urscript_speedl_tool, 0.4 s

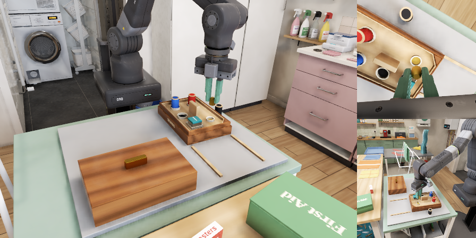R 110 314 715, 0 100 0, 88 0 -48, 17. Base. Camera 435, 1 48 88, 100 -2 0

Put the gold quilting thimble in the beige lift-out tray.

speedl(in_tool([-0.002, 0.000, 0.064, 0.00, 0.00, 0.00]), a=5)
rq_move(223)
set_base([0.000, 0.000, 0.000])
